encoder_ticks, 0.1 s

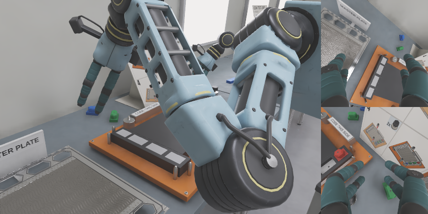R joints 43 31 -44 99 63 -70 74, 543 -42 121, 30 56 -77, 88 -48 0, 41, tips 19 -29 131, 19 29 131, -19 29 131, -19 -29 131. L joints -45 44 84 140 -97 98 -41, 300 469 266, 55 6 -83, 62 -69 36, 112, tips 19 66 131, 19 -66 131, -19 -66 131, -19 66 131. Torso joints 740. Base. Camera -183 688 449, 71 -57 -41, -61 -79 4
2533,2399,1544,3174,2760,1248,2885,41,19,-29,131,19,29,131,-19,29,131,-19,-29,131,1541,2549,3006,3636,944,3168,1586,112,19,66,131,19,-66,131,-19,-66,131,-19,66,131,740,0,0,2048

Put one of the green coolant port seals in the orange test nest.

2570,2409,1573,3041,2914,1210,2620,42,19,-29,131,19,29,131,-19,30,132,-19,-30,131,1541,2549,3006,3636,944,3168,1587,112,19,66,131,19,-66,131,-19,-66,131,-19,66,131,739,0,0,2048
